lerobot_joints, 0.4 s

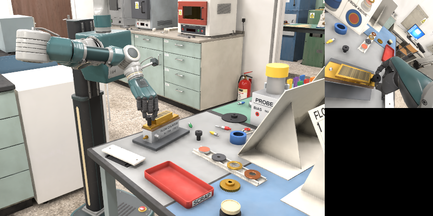R joints 124 62 -124 139 -121 80 -80, 438 -198 113, 1 0 -100, 93 -36 1, 9, tips 9 30 124, 21 64 125, 7 44 72, -10 40 64, -22 40 58. Torso joints 655. Base. Camera 1084 -1032 524, -54 77 -34, 82 57 -2
{"j1.pos": 123.6, "j2.pos": 62.3, "j3.pos": -124.4, "j4.pos": 138.5, "j5.pos": -120.9, "j6.pos": 80.5, "j7.pos": -80.0, "grip.pos": 9, "thumb_x.pos": 8.7, "thumb_y.pos": 29.7, "thumb_z.pos": 123.8, "index_x.pos": 21.4, "index_y.pos": 63.6, "index_z.pos": 125.4, "middle_x.pos": 7.0, "middle_y.pos": 43.6, "middle_z.pos": 72.1, "ring_x.pos": -9.5, "ring_y.pos": 39.5, "ring_z.pos": 64.0, "little_x.pos": -21.6, "little_y.pos": 40.1, "little_z.pos": 57.6, "t1.pos": 655.2, "forward.pos": 0.0, "left.pos": 0.0, "turn_left.pos": 0.0}

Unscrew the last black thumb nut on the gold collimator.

{"j1.pos": 123.6, "j2.pos": 62.4, "j3.pos": -124.4, "j4.pos": 138.5, "j5.pos": -120.9, "j6.pos": 80.4, "j7.pos": -80.1, "grip.pos": 0, "thumb_x.pos": 4.5, "thumb_y.pos": 41.7, "thumb_z.pos": 122.6, "index_x.pos": 26.3, "index_y.pos": 52.4, "index_z.pos": 122.8, "middle_x.pos": 6.9, "middle_y.pos": 43.7, "middle_z.pos": 71.3, "ring_x.pos": -9.5, "ring_y.pos": 39.6, "ring_z.pos": 64.1, "little_x.pos": -21.1, "little_y.pos": 40.1, "little_z.pos": 56.7, "t1.pos": 655.1, "forward.pos": 0.0, "left.pos": 0.0, "turn_left.pos": 0.0}
